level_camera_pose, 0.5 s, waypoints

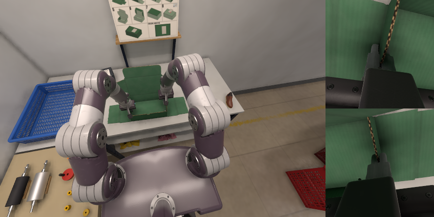R 17 688 503, -3 99 11, 98 1 18, 2. L -230 726 455, -5 97 26, 98 0 17, 7. Base. Head -11 57. Camera 749, 0 84 54, 100 0 0
R504672376497599511598501518002 L442681364495597526598500517007 B500500500 E500500

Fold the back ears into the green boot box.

R505673376497599510598501518000 L442684364496597522598500518007
